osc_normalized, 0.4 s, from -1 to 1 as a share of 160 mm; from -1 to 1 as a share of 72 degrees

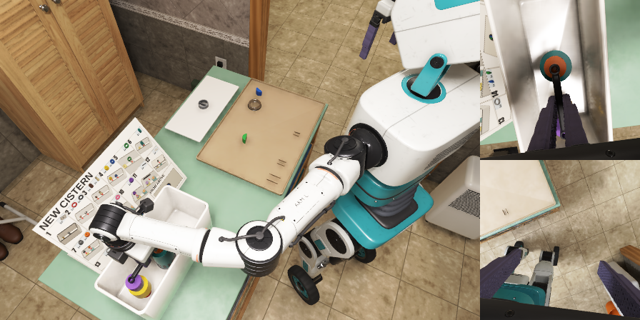R 335 -191 1179, 0 0 -100, 0 -100 0, 128. L 178 760 990, 0 0 -100, -85 -52 0, 11. Base. Camera -174 673 1849, 47 -29 -83, -54 -84 0

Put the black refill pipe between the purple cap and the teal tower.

[0.000, 0.000, 0.000, 0.000, 0.000, 0.000, -1.00, 0.000, -0.001, -0.060, 0.000, 0.000, 0.000, 1.00, 0.000, 0.000, 0.000]
